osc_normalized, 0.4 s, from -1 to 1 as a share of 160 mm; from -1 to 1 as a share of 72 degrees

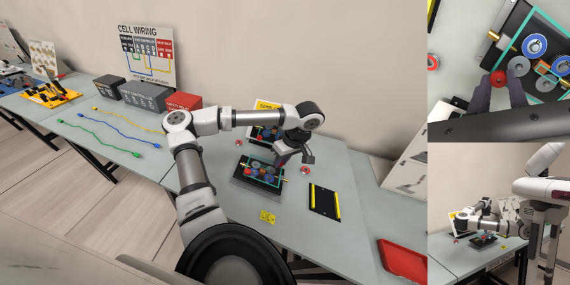R 638 -130 90, 1 0 -100, -60 80 0, 25. Base. Camera 247 24 550, 66 20 -72, 29 -96 0

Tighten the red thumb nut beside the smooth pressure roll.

[-0.002, -0.004, -0.004, 0.000, -0.002, -0.671, 0.99, 0.000, 0.000, 0.000]
